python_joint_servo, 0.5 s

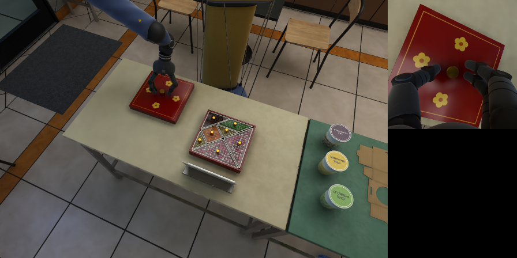R joints 76 67 -122 133 -52 -57 -124, 474 -395 868, 36 -16 -92, -7 -99 14, 54, tips 0 -39 177, 15 38 178, -15 38 178. Torso joints 879. Base. Camera 1228 -214 1817, -48 -1 -88, -1 100 0
arm.servo_j([1.322, 1.167, -2.131, 2.327, -0.904, -0.989, -2.159])
arm.gripper.move(0.054)
arm.move_thumb(0.000, -0.039, 0.177)
arm.move_index(0.015, 0.038, 0.178)
arm.move_middle(-0.015, 0.038, 0.178)
torso.move(0.879)
base.move(0.000, 0.000, 0.000)

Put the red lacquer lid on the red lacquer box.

arm.servo_j([1.308, 1.171, -2.131, 2.318, -0.865, -0.995, -2.195])
arm.gripper.move(0.012)
arm.move_thumb(0.000, -0.016, 0.177)
arm.move_index(0.015, 0.016, 0.178)
arm.move_middle(-0.015, 0.015, 0.178)
